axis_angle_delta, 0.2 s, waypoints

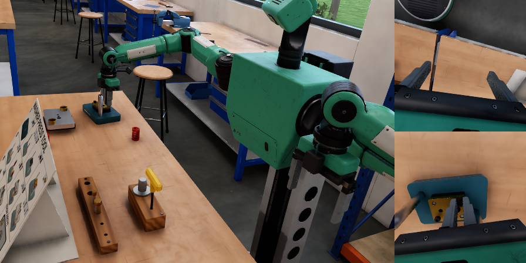R 385 -688 951, 0 0 -100, -17 99 0, 12. L 332 417 1172, 0 0 -100, 0 100 0, 110. Base. Camera 893 802 1592, -50 -75 -43, -85 51 11

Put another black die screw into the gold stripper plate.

right position: 0.0 0.2 -0.5; rotation: 0.74 -0.33 -0.58 0.5; gripper: 0.0
left position: 0.0 0.0 0.0
base: 0.0 0.0 0.0
